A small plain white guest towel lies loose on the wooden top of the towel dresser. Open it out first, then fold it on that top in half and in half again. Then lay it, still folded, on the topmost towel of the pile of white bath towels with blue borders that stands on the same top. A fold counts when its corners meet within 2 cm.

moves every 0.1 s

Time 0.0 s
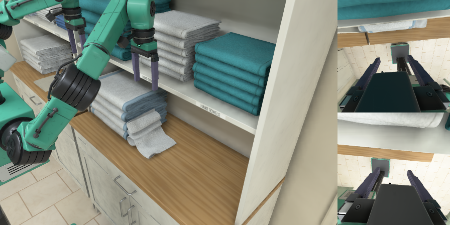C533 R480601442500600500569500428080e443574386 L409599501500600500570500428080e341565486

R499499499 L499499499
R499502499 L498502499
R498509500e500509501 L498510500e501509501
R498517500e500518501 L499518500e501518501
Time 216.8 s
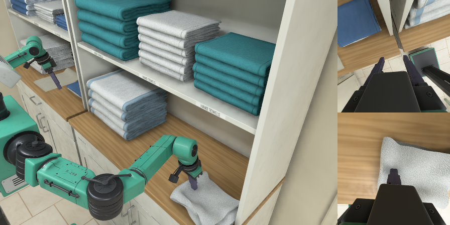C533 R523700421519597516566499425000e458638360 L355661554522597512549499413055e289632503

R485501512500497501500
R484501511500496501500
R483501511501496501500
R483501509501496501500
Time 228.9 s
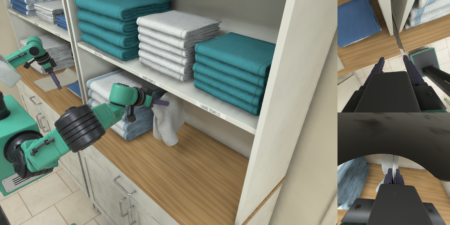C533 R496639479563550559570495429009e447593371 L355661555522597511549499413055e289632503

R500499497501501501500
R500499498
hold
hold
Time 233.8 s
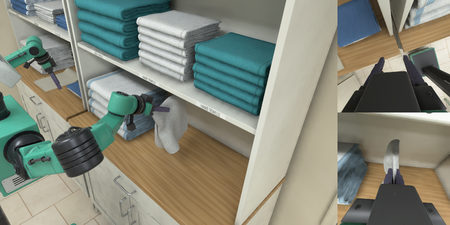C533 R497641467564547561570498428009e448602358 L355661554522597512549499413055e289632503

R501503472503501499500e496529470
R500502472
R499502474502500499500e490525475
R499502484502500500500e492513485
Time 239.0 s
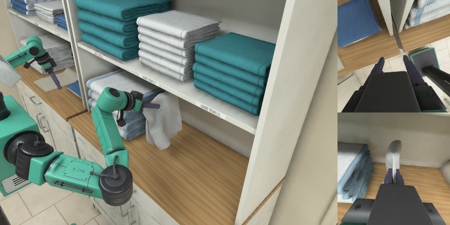C533 R487641476563547561570500428009e462643373 L355661554522597512549499413055e289632503

hold
hold
hold
hold
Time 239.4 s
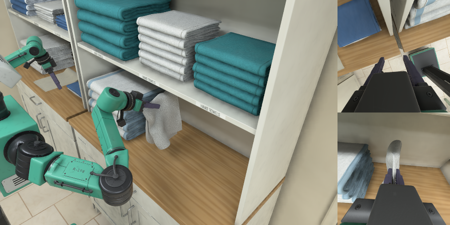C533 R487641476563547561570500428009e462643373 L355661554522597512549499413055e289632503

hold
hold
hold
hold
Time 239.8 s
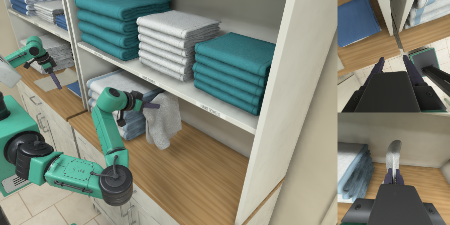C533 R487641476563547561570500428009e462643373 L355661554522597512549499413055e289632503

hold
hold
hold
R493496515
R487494530
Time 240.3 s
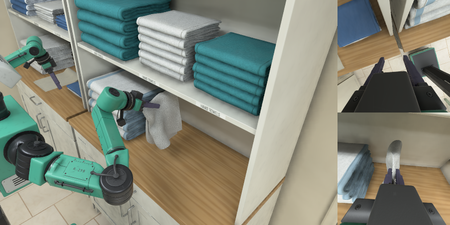C533 R486640478563547561570500428009e463643376 L355661554522597512549499413055e289632503

R484494538
R482494538
R481494535
R479494532e496494537
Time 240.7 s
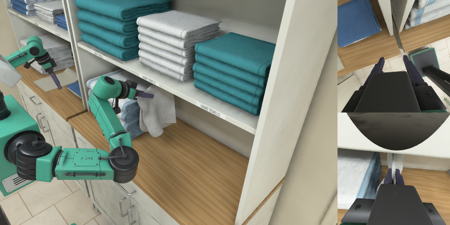C533 R479639495563548561569500428009e463644396 L355661555522597512549499413055e289632503

R478496530
R477497529
R476498528
R476499527
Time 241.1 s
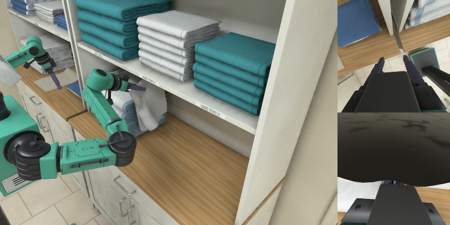C533 R469638508563548561569500428009e460641411 L355661555522597512549499413055e289632503

R476500526
R476500525
R476501526501498501500e485494526
R477502526e485493523
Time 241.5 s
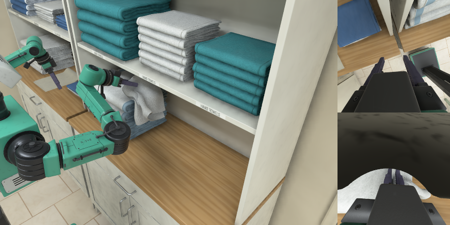C533 R460638519564548561569499428009e453639423 L355661554522597512549499413055e289632503

R476502525500497502500
R477501524500496501500
R477501524501495501500
R477501524501495501500
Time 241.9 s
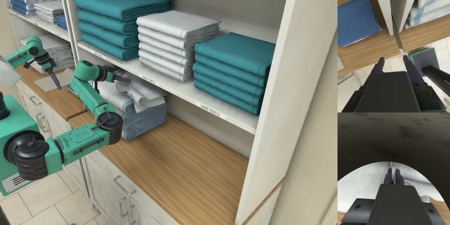C533 R450639530561549562572499431010e446637432 L355661554522597512549499413055e289632503

R477500524501494502500
R477500524501494501500
R477500524501494501500e483494515
R477501524501494501500e483493514
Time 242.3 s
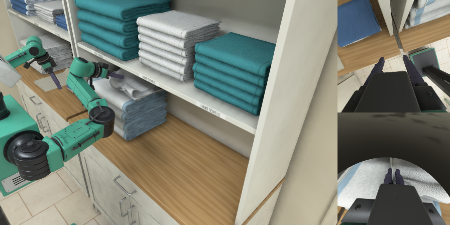C533 R440639541556550566576499436010e438635439 L355661554522597512549499413055e289632503

R478501523501494501500
R479501522501494501500
R480502520501494502500
R481503519500495502500
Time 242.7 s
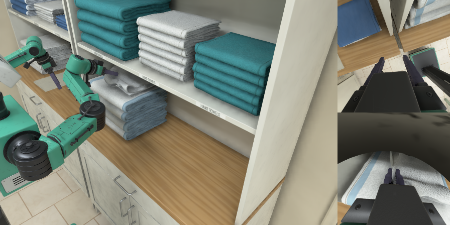C533 R431640550551550570581499441010e429633444 L355661554522597512549499413055e289632503

R482503518500496502500
R483503516
R489503510501497501500
hold
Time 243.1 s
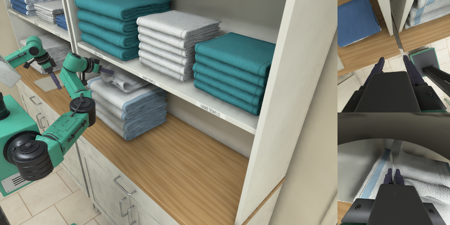C533 R425641557549551571583499444010e421631447 L355661554522597512549499413055e289632503

hold
R500501500
hold
hold
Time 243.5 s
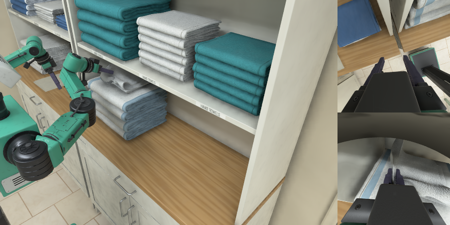C533 R425641557549551571583499444010e421631447 L355661554522597512549499413055e289632503

hold
hold
hold
R499501500500499502510
R498501501500499502530
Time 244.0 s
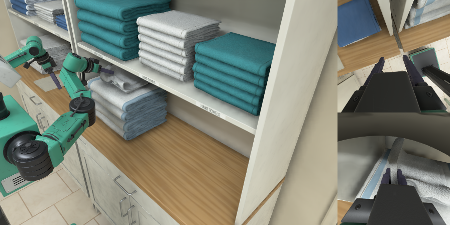C533 R424641557548551571583499445034e421631448 L355661554522597512549499413055e289632503

R498501501501498501500
R499499499502498500520
R500498498
R498498497501498500500
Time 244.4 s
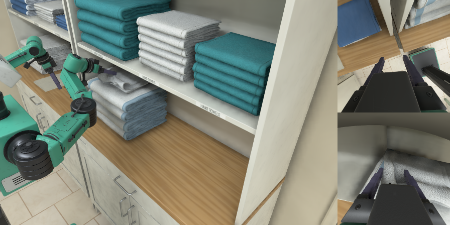C533 R424641558546550573584500446060e421632447 L355661554522597512549499413055e289632503

R491495492501498499500
R486492487502498499500
R483490482502498499500e512500496
R483489479501498499500e512498496
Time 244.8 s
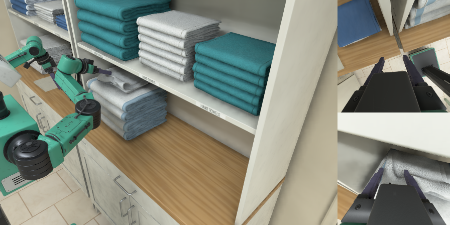C533 R417638552544548576586500450060e426633446 L355661555522597511549499413055e289632503

R482487477499498500500
R483487475498498501500
R487487472497500502500
R493488469496502502500
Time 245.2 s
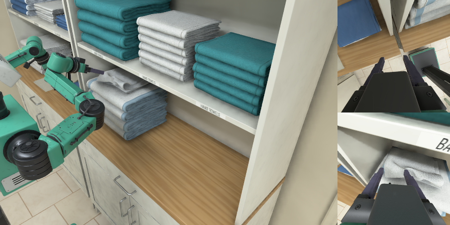C533 R411633542542551575587501451060e429632444 L355661555522597511549499413055e289632503

R499487466494503503500
R506488463493505504500e510488494
R513489462491507505500e514478490
R517490463491509505500e513475489
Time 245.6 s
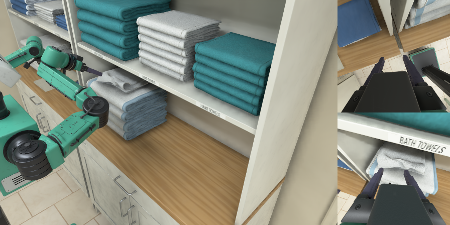C533 R415629527544560567583500445060e434627441 L355661554522597511549499413055e289632503

R512493475494506504500e507483493
hold
hold
R500499499
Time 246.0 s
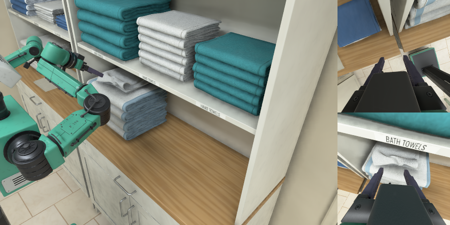C533 R417628523545564563581500442060e437623439 L355661555522597512549499413055e289632503

R502499497499500499496
R512502493500496495500
R523504490500491491496
R529506488500488489500
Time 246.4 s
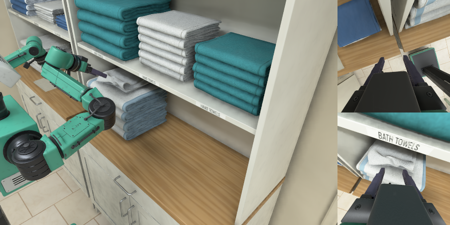C533 R423629521545560566586492449052e442625435 L355661555522597511549499413055e289632503

R529506488500488489496
R527506488500488489500
R526506489500488489496
R526506489500488488500
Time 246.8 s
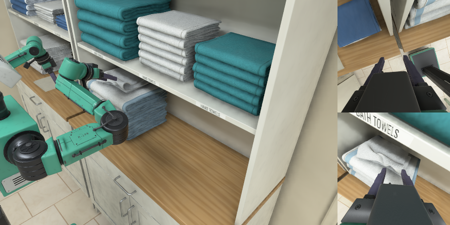C533 R435632517541553574591477465044e454630423 L355661555522597511549499413055e289632503

R527506488500488488495
R528506488501488489500e519509463
R528506488501488489496e516507461
R527507488500488489500
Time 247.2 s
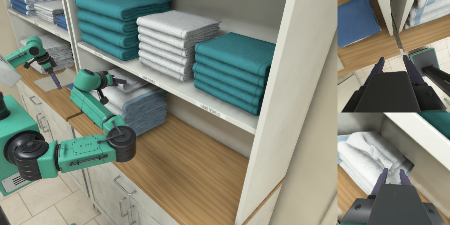C533 R447635512536545582590462481035e462635407 L355661554522597511549499413055e289632503

R524506489500489490500
R515503493501493493500
hold
hold
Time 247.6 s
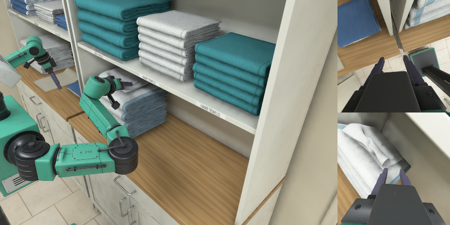C533 R452636510532542585588454489035e464637397 L355661554522597512549499413055e289632503

hold
hold
R503499501500495495500
R505500503500491489500
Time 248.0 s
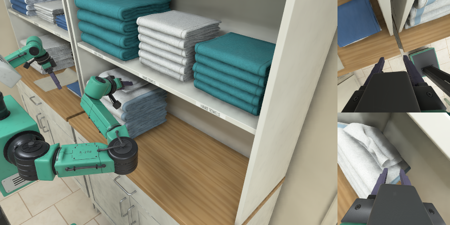C533 R452636511530540586586450493035e464637397 L355661555522597512549499413055e289632503

R506501504501489486500
R505500504501488486500
R505500504501488486500
R505501504501488486500
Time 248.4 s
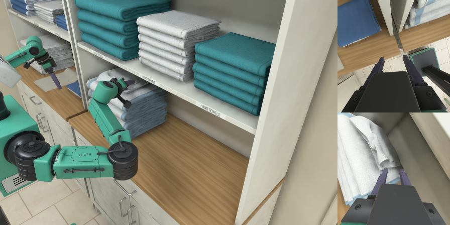C533 R455637513523534591574433506035e465638392 L355661554522597512549499413055e289632503

R504501504502488486500
R504500504502488486500
R505500504501489486500
R504500504501489486500
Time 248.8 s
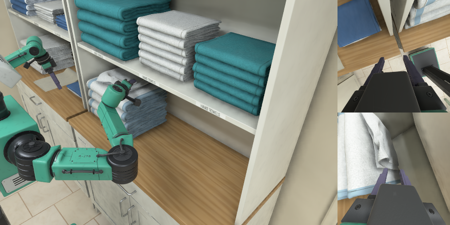C533 R457637516514529595556419516035e465638389 L355661554522597512549499413055e289632503

R504500504501488486500
R504501504501488486500
R504501504501488486500
R504502503501489486500
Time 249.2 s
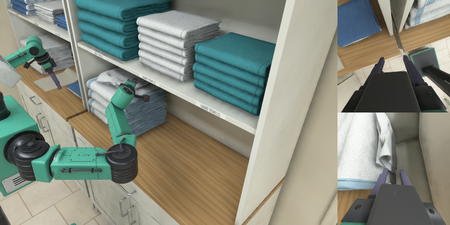C533 R458638518502526597534409523035e465636388 L355661554522597512549499413055e289632503

R504501503501489486500
R504501503501488486500
R503501504501488486500e499474502
R503502504501488486500
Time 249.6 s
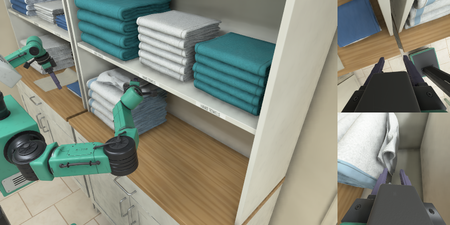C533 R460639521491525596510404526035e465629388 L355661554522597512549499413055e289632503

R502502504501488486500
R504501502501490487500
R505499500501495491500
R503499498
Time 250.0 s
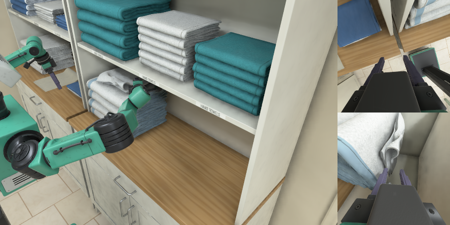C533 R461640522483525595492403524035e461612392 L355661555522597512549499413055e289632503

hold
R500500498499500500500
hold
hold
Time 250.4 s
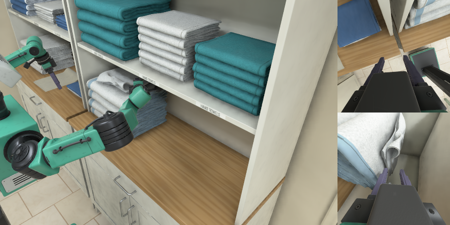C533 R462640522483526595492404525035e460610392 L355661554522597512549499413055e289632503

R490499499501500501497
R482499498501500502495
R480499496
R480498496500500501500
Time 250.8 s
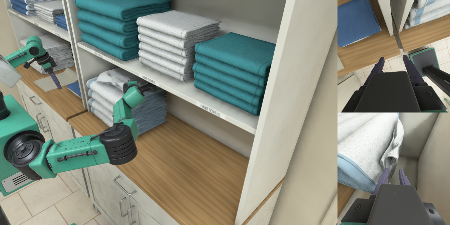C533 R455640521483525595494403525030e464620390 L355661554522597512549499413055e289632503

R482498498501500501500
R485498502501500501500
R490499506501500501500
R493499510
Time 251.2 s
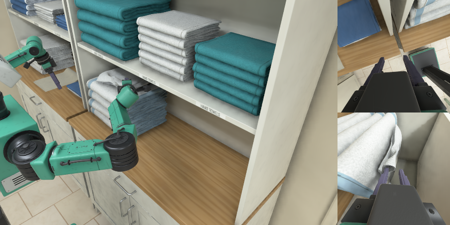C533 R449640523483525595495403524030e465627391 L355661554522597512549499413055e289632503

R496500511
R496500511
R497499511
R498499511
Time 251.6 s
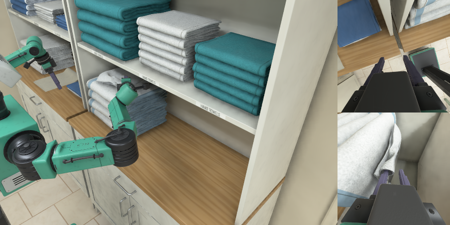C533 R448640529483524595495403524030e464628396 L355661555522597512549499413055e289632503

R499499511
R500499510
R503499509
R505499509
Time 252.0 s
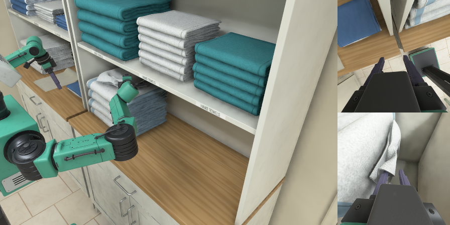C533 R449640534483524595495403524030e463628401 L355661555522597512549499413055e289632503

R505499508
R506499507
R506499507
R508500507
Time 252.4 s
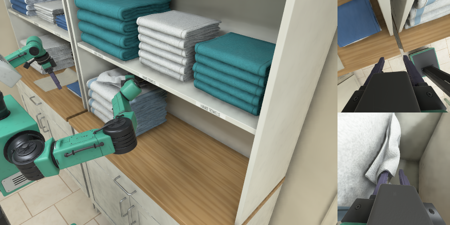C533 R451640538483524595495403524030e462624405 L355661555522597512549499413055e289632503

R508500507
R508499506
R507499506
R507499506
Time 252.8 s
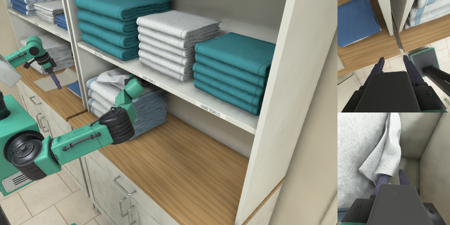C533 R454640541482524595495403524030e459618409 L355661555522597512549499413055e289632503

R505499503
hold
hold
hold
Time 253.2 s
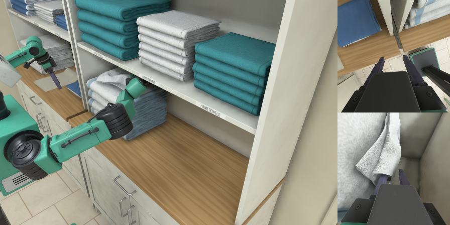C533 R455640542483524595495403524030e458615411 L355661554522597512549499413055e289632503

R504499493
R507499488
R508499485
R508499486e499490493
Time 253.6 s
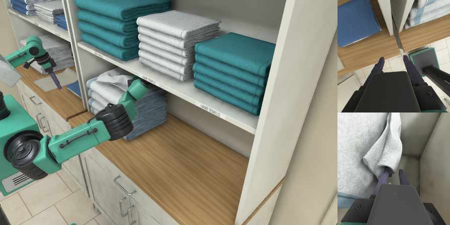C533 R458640538483524595495403524030e458614408 L355661554522597512549499413055e289632503

R510500492e494486500
R511500497
R513499502500499500500
R514499506500498500500e493498516
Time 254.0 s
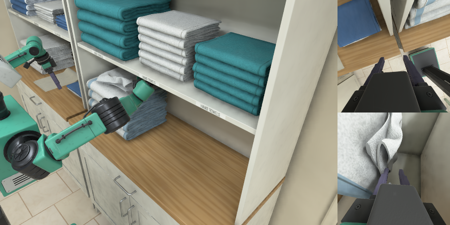C533 R464640538482524595495403524030e456609409 L355661555522597512549499413055e289632503

R512500509e495506517
R510501510500499500500e496510517
R509500510e496511517
R508500509501499500500e496512516
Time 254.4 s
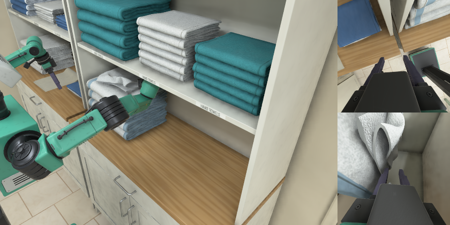C533 R468641543480525595495403524030e454612416 L355661555522597512549499413055e289632503

R504499505e497508511
R501499501500500500500e499504505
hold
hold
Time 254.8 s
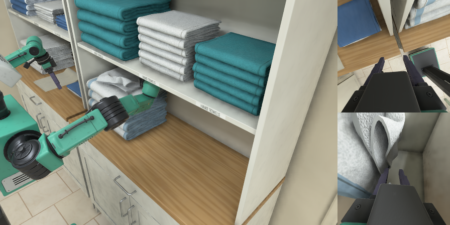C533 R469641544480525595495403524030e453614419 L355661554522597512549499413055e289632503

R500499497499502507500
R501498497498503514500e502505499
R502498497498504517500
R502499496498504518500e503506498
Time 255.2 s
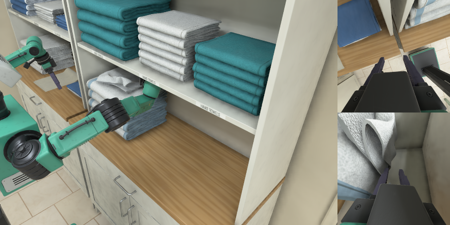C533 R469640543479523595515405527030e454615418 L355661555522597512549499413055e289632503

R501498496498504518500e503506498
R501498497497504517500e502506499
R501498497497504517500
R501498496498504517500e503505498
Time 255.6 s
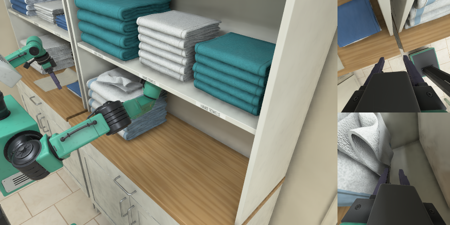C533 R470640543479522595541413529030e455616417 L355661555522597512549499413055e289632503

R501498496498504517500e503506497
R502499496498504516500e503506499
R501499497499502510500e501503500
hold
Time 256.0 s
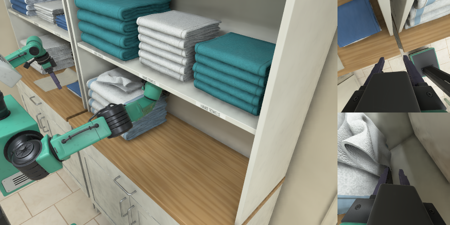C533 R471640542479520596557423529030e456618415 L355661554522597512549499413055e289632503

R499499499500500500500
hold
R500499498500500498496
R502501495500497492500e500503501
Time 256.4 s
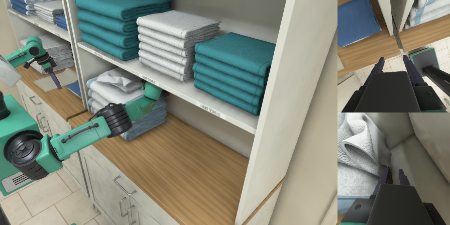C533 R470640542479521596555422529030e456618415 L355661555522597512549499413055e289632503

R504502492500495486494e502507500
R506503491500494483500
R506504491501494483500
R505503492501494483500
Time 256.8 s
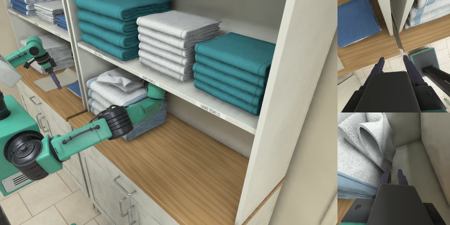C533 R473642539477526594532411532024e457619415 L355661554522597512549499413055e289632503

R505504493500494482496e500505502
R503505495500494482500e500507504
R500508497500493483497e499509506
R498509499501493483500e498506507
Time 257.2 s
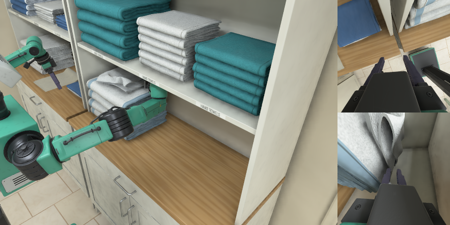C533 R474645538476532592504406534017e457622415 L355661554522597512549499413055e289632503

R498508501501494484500e497505508
R497505504500496490500
R497502506
R497500507
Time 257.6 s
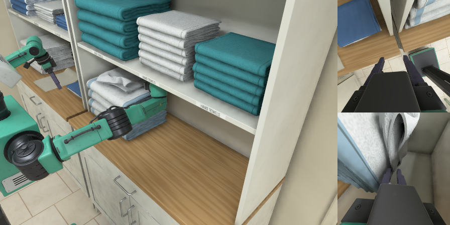C533 R473647541476535590491406534017e455623419 L355661555522597512549499413055e289632503

R497499506
R497499507
R497499506
R498497504
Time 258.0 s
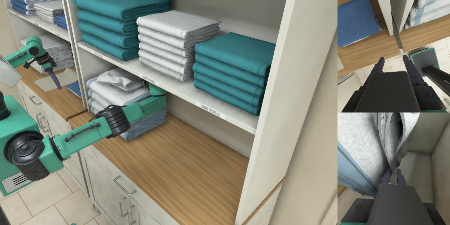C533 R472647544475535590491406534017e453625423 L355661555522597512549499413055e289632503

R498495502501500500500
R498493501e497505507
R498493502e496508506
R497496504
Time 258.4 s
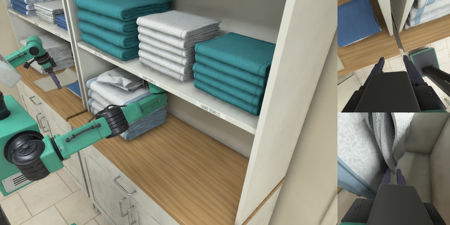C533 R471645546475534591491406533017e452626425 L355661554522597512549499413055e289632503

R496498506
hold
hold
R500499498
